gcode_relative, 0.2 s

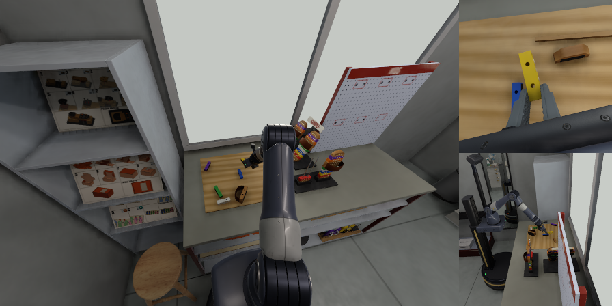R 679 -123 84, 49 13 -86, 26 -97 0, 19. Base. Head -12 43. Camera 23 136 843, 72 -15 -68, -20 -98 0

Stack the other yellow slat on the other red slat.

G91 G1 X-0.2 Y0.4 Z6.4 A0.0 B0.0 C0.0 S9.3
